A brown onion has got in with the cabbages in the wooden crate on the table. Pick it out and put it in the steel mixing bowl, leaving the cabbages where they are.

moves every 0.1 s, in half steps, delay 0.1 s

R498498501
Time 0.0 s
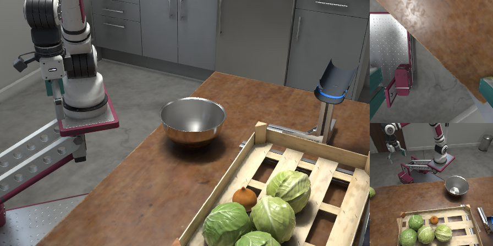C532 R425650506500600500531500405120e419582594

R508500502
R527506504
R551514504500502500500
R571520505500506500500
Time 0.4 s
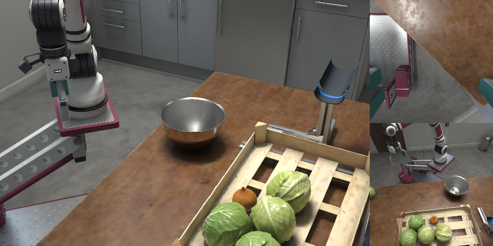C532 R429651506500600500531500405120e419582594

R587524507500510500500
R592526508499514498500
R597528507499518498500
R597528507499520498500
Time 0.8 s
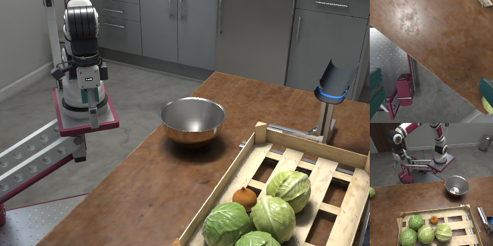C532 R448657507500600499522499402120e425584593

R597528507499522498500
R597528507499522498500
R598528506499522498500
R595528505501522497500
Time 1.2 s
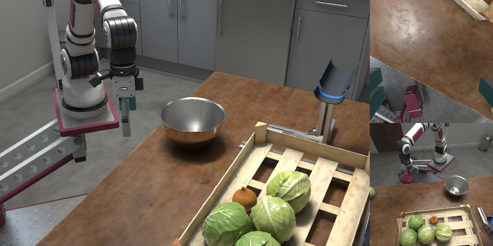C532 R470665509500600499505499400120e434587589

R595530508501522497500
R597532507499522498479
R597534507499522498500
R594536507499522498500
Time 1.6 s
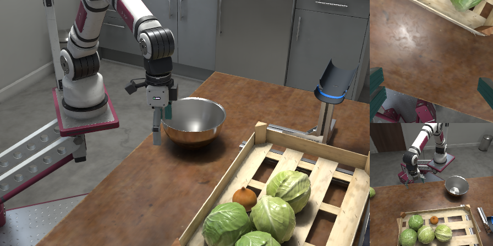C532 R492672510501600499488499401110e445592585

R591536506499522498500
R589538507499522498500
R591542506498522497500
R591546506498522497500
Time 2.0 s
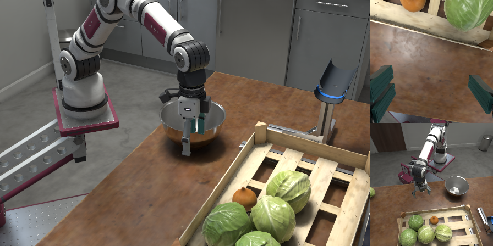C532 R512681511501600499472499404099e457601581

R587550507499520498500
R584554506499518498500
R579558507499514498500
R577564506501510497500
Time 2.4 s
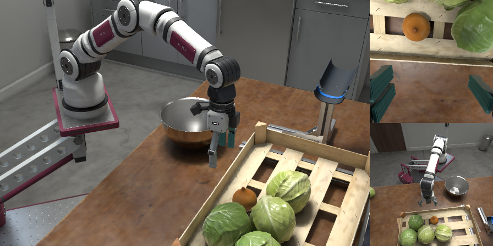C532 R531694512502600498458499409099e470614578

R565566504
R553568503499502498500
R538560503
R523546502
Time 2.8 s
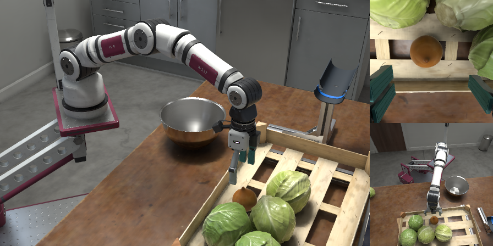C532 R545709514502600498454499411099e480630575

R509524499
hold
hold
hold
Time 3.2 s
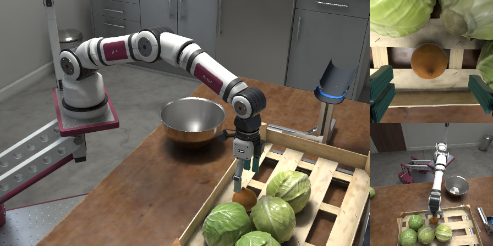C532 R547714513502600498454499411099e483635574

hold
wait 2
R497492502
R496490501
R496492501
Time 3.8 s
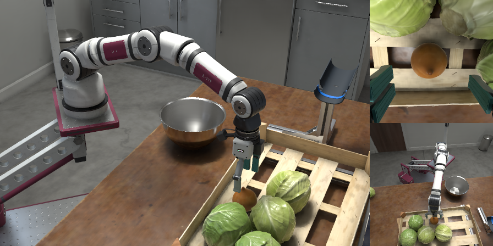C532 R547714513502600498454499411099e483635574

hold
hold
R501512504
R504532507
R506554506
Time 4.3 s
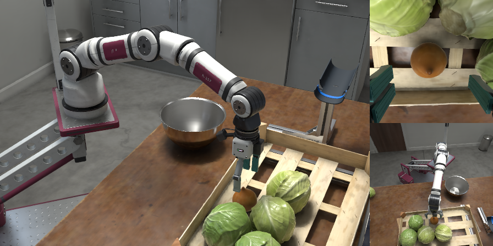C532 R547715514502600498454499411099e483635574

R504564502
R501560502
R500546500
R500536500
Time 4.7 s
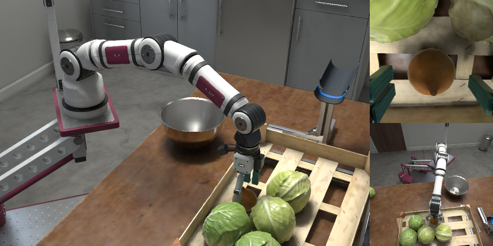C532 R548728514502600498454499411099e485641573

R500528500
R498512501
hold
hold
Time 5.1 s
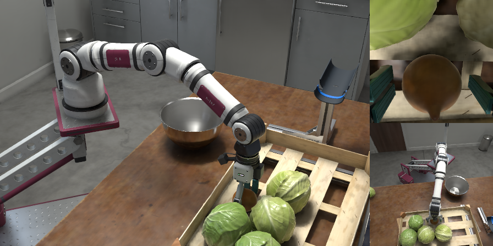C532 R549735514502600498454499411099e486645572

R498496501
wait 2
R498496501499500498460
R498496501499500498460
R498494501500500500460
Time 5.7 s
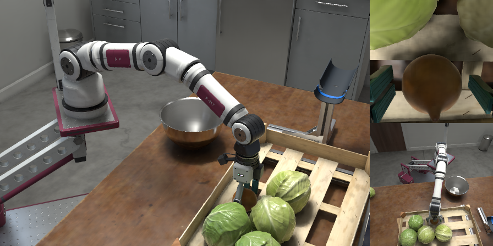C532 R549735514503600498454499411096e486645572

R497494502500500500477
hold
hold
hold
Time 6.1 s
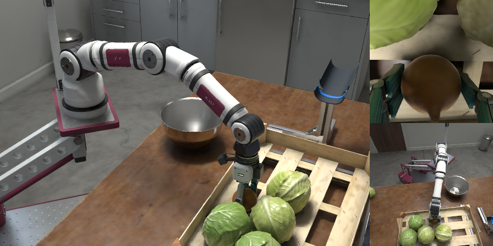C532 R549735514503600497454499411072e486644572

hold
R498478501
R497456502
R495430503
R493414507
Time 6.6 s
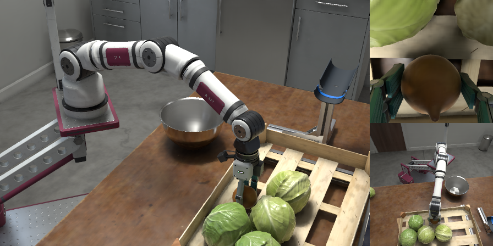C532 R549731514503600498454499411072e486642573

R491402518
R485398532
R480412545
R475426553
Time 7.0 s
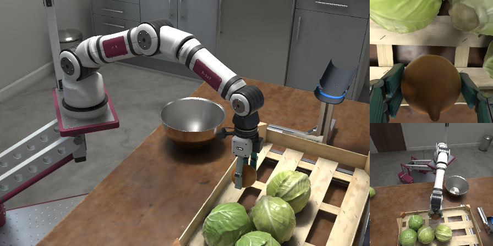C532 R546710519503600497454499411072e481624580

R478450549501500502500
R483468538
R488486522
hold
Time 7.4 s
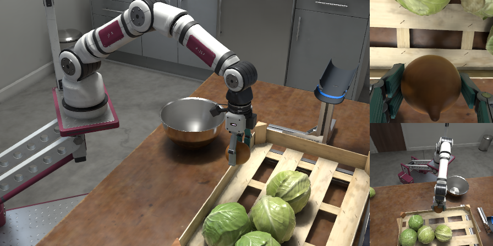C532 R543702528503600498454499411072e478615585

hold
hold
hold
hold
R491488518
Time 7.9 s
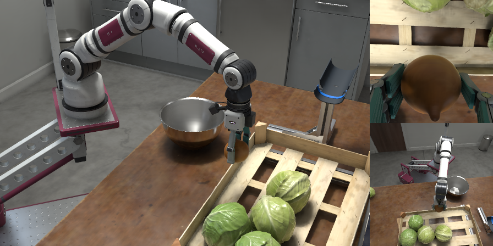C532 R543701529502600498454499411072e477615586

R483482538
R473480564
R466486581501500502500
R462490593
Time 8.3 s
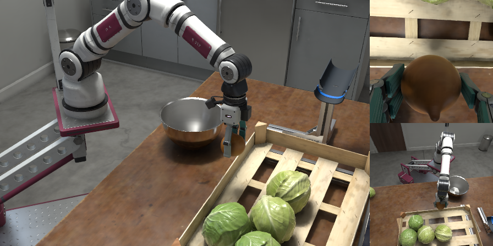C532 R540700536503600498454499411072e474608591

R461494596
R459494603502500503500
R459494600
R459494600
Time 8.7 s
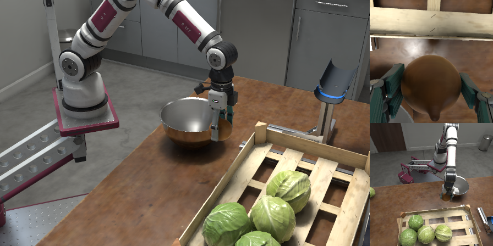C532 R532699557502600498454499411072e467596604

R460494597504500502500
R459496600
R460500597
R461508599
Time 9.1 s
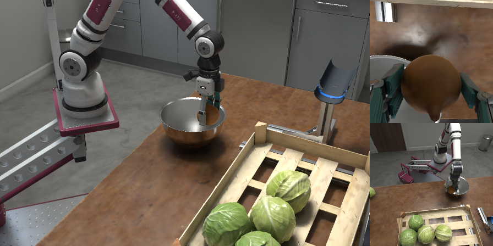C532 R523699579501600499454500411072e458588614

R461518596501500502500
R465540584
R471558571
R477576552
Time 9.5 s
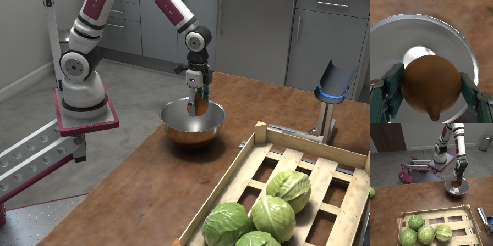C532 R515705599500600499454499411072e453584622

R483588536
R491592518
R496584508
R498566501
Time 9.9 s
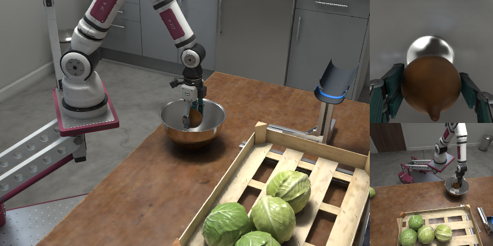C532 R512724608500600500454500411072e464590623

R497546499
R497534499
R497526499
R499512498
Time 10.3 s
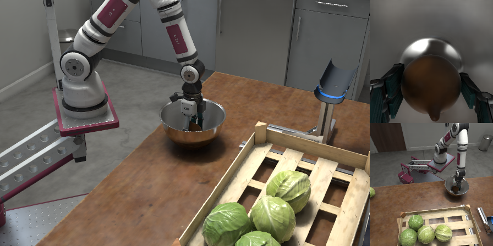C532 R512737608500600500454500411072e473597621

R500500500
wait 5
R499496498
hold
hold
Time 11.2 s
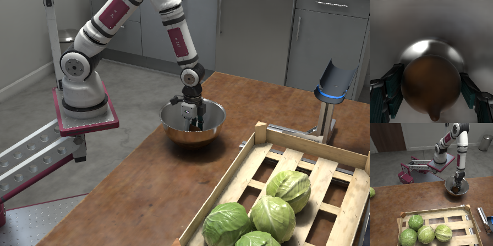C532 R512739608500600500454500411072e475598620

R498496501
hold
R498498501500500500518
hold
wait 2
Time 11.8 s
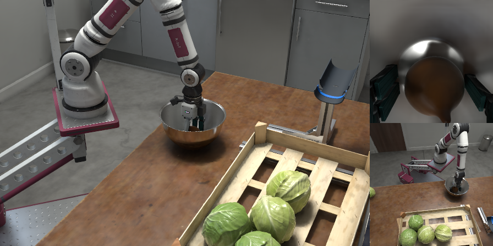C532 R512739608500600500454500411090e475598620

R499488498
R499472498
R497454499
R496440501
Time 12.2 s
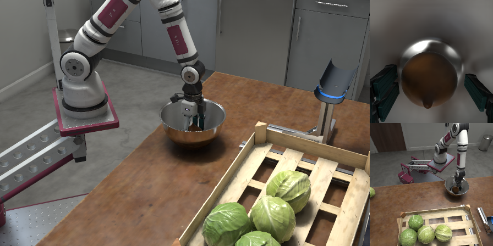C532 R512734608500600500454500411090e471595621

R498422501
R500410500
R498404501
R497402499
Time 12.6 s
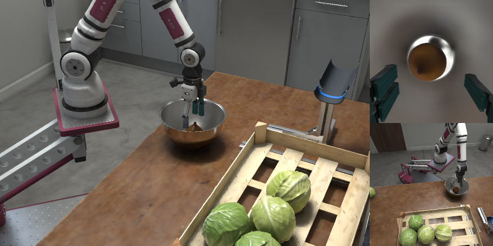C532 R512718608500600500454500411090e461589624

R498408501
R500414500
R499430498
R499448498
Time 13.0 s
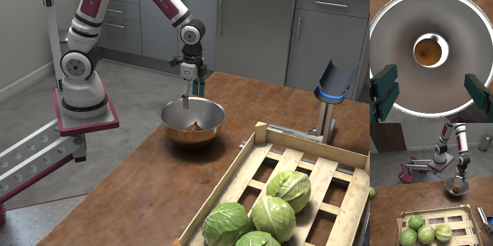C532 R512699608500600500454500411090e447582626

R500468500
R497484499
hold
hold
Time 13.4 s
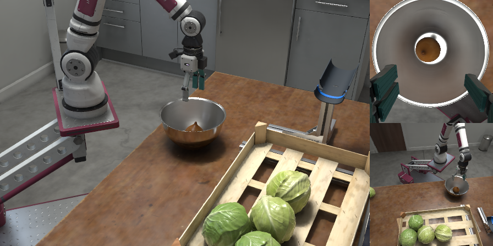C532 R512694608500600500454500411090e443580627

hold
R500496500
hold
hold
